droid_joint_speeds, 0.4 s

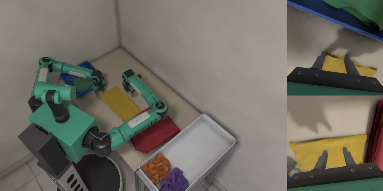R joints 89 25 -92 94 -91 87 82, 599 -60 114, 0 0 -100, -22 -97 0, 45. L joints 84 45 -100 110 -99 79 -31, 531 195 20, -1 0 -100, 99 -13 -1, 54. Torso joints 604. Base. Camera -299 -758 1543, 52 33 -79, 54 -84 0

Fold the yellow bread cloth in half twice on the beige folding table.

[0.00, 0.00, 0.00, 0.00, 0.00, 0.00, 0.00, 0.59, -0.01, -0.01, 0.00, -0.01, -0.01, -0.01, 0.01, 0.51, 0.000, 0.000, 0.000, 0.000]
